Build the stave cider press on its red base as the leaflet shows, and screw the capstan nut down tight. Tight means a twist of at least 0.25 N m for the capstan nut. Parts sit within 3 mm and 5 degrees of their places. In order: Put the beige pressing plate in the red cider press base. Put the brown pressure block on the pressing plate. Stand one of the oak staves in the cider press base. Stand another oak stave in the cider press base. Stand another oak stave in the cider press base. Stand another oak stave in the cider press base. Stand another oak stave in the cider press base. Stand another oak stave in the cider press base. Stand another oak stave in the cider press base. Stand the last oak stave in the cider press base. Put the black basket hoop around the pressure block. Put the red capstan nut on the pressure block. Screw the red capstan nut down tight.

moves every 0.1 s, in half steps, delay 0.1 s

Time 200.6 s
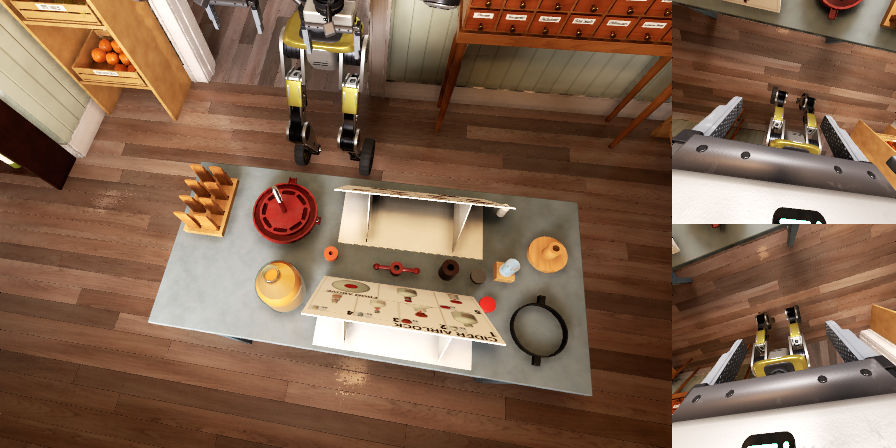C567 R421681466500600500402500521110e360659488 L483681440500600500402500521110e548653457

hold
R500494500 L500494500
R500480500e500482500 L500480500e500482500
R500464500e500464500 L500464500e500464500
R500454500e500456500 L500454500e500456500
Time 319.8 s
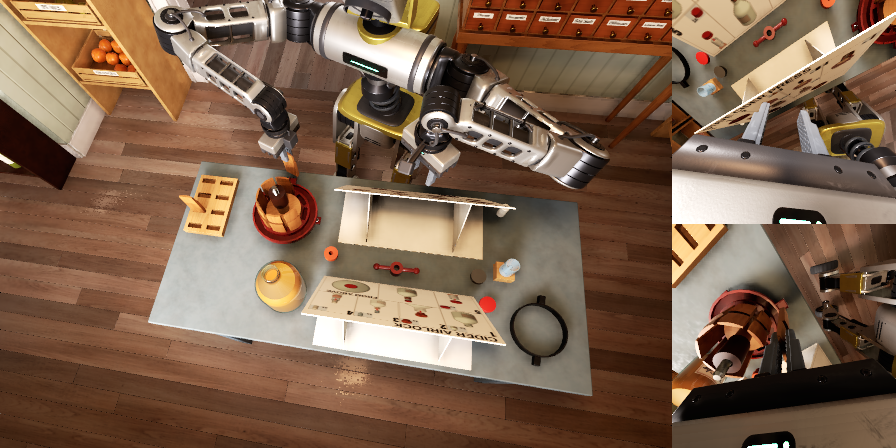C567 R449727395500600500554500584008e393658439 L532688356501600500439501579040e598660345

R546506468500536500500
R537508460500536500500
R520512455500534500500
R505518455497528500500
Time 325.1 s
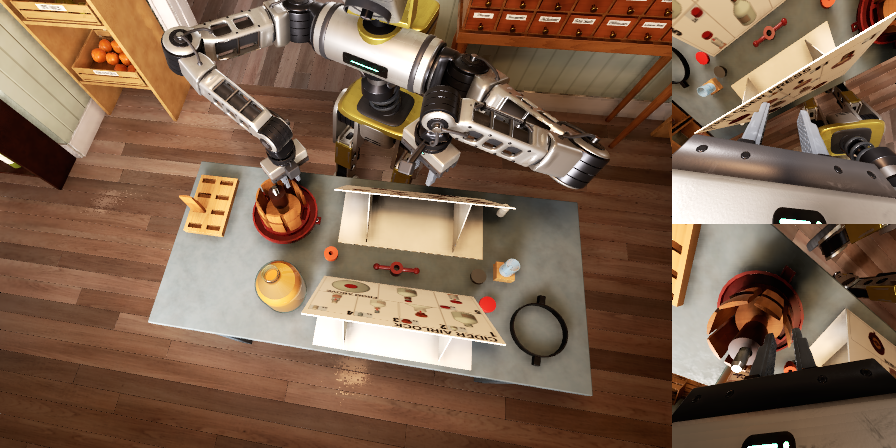C567 R450730378500600500578500562024e399659425 L532688356501600500439501579040e598660345

R420468513500472500500
R417478508500470500500
R415488500500470500500
R412498494501470502500e486504540
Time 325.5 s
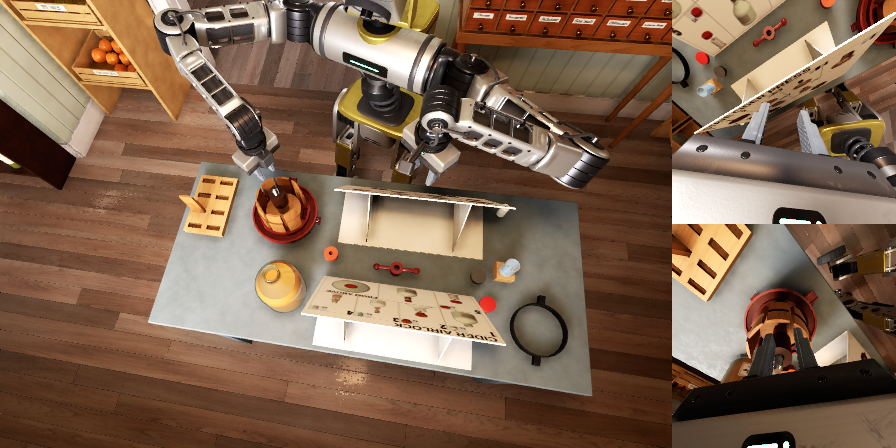C567 R433723381501600500563500577027e393658439 L532688356501600500439501579040e598660345

R413504491501472502500
R413502488500472500503
R413506488500472500500
R412508489498472501500
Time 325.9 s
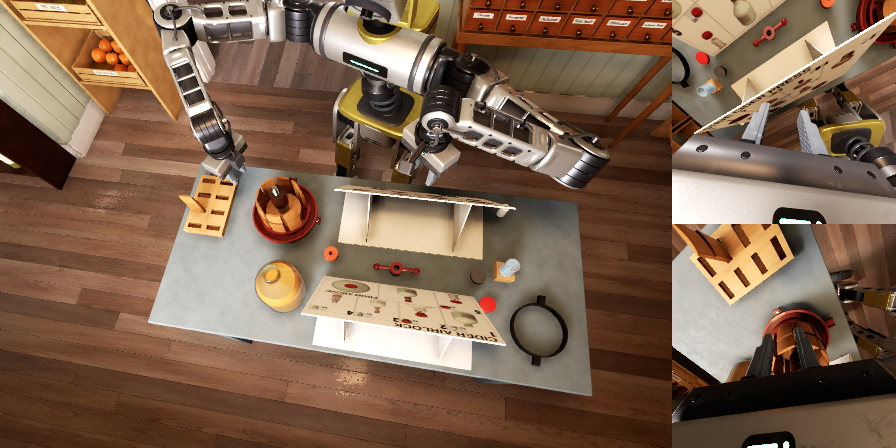C567 R413724379501600500545500589030e390660446 L532688356501600500439501579040e598660345

R413514491500474503500
R413518491501476502500
R414522490500480500500
R416526488498484501500
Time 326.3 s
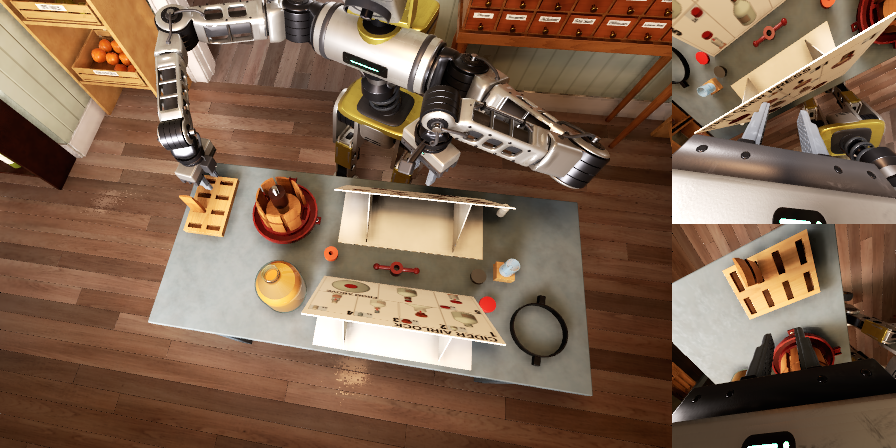C567 R394727377501600500528499596030e389663448 L532688356501600500439501579040e598660345

R417526487498486501500
R423528488500488500500e505510481
R436538490500490500500
R452548492500492503500
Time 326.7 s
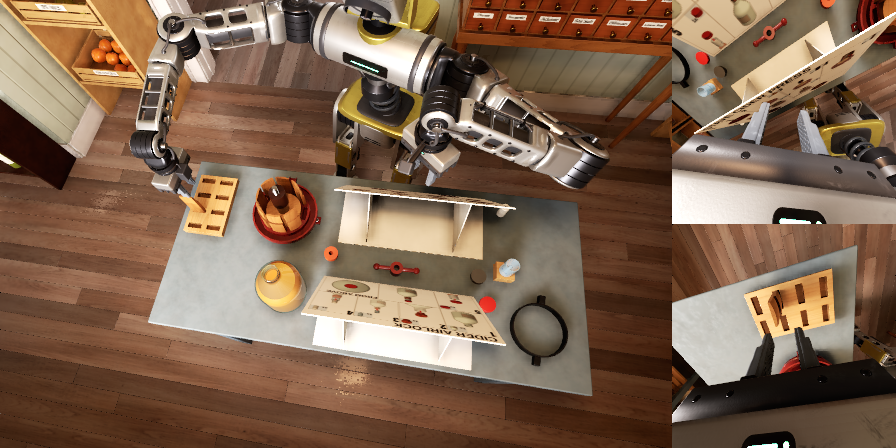C567 R376733375501600500518500598030e389667445 L532688356501600500439501579040e598660345

R475552497
R492548499
R500536500
R500524500
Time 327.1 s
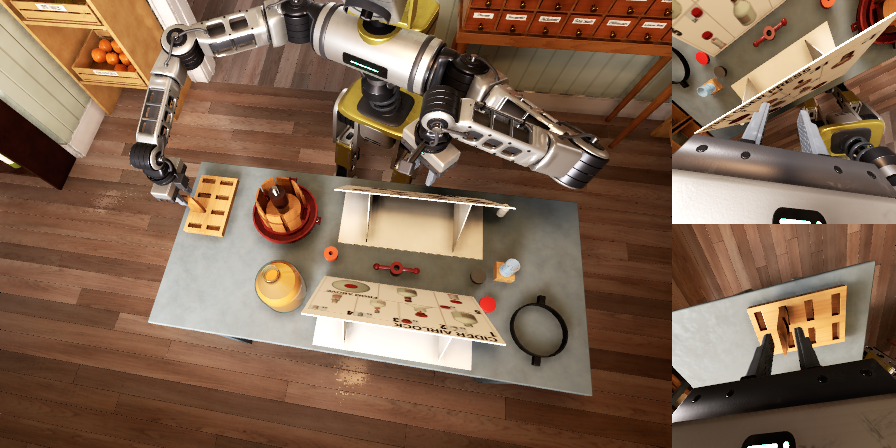C567 R372744374500600500516500599030e390672442 L532688356501600500439501579040e597661345

R502512499
hold
hold
hold
